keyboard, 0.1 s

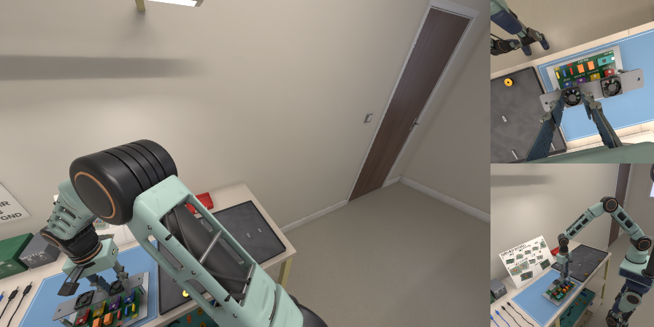R -429 617 264, 0 100 1, -92 0 -40, 39. Base. Camera 742, 0 51 86, 100 0 0

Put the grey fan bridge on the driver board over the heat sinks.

> a1 f5 s2 x9
